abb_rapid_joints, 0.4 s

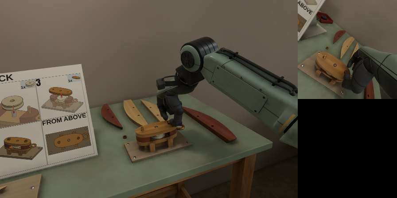R joints 31 15 98 -9 -77 14, 581 -319 71, 0 0 -100, 69 -72 0, 10, tips 20 35 129, 24 76 131, 8 52 89, -13 49 80. Torso joints 725. Base. Camera 416 232 378, 36 -86 -36, -93 -36 -6
MoveAbsJ [31.2,14.7,97.7,-9.3,-76.6,14.3], vmax, fine, tool0;
g_MoveTo 10.1;
Set_thumb [20.0,34.9,129.3];
Set_index [23.5,75.9,130.7];
Set_middle [8.1,52.2,89.1];
Set_ring [-13.3,48.6,79.7];
Set_torso [724.9];
Set_base [0.0,0.0,0.0];

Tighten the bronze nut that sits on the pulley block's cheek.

MoveAbsJ [30.3,13.6,99.5,-9.8,-77.1,15.1], vmax, fine, tool0;
g_MoveTo 8.6;
Set_thumb [22.8,36.4,128.9];
Set_index [23.6,76.5,129.9];
Set_middle [8.1,52.2,89.2];
Set_ring [-13.3,48.6,79.8];
Set_base [0.1,0.0,0.0];
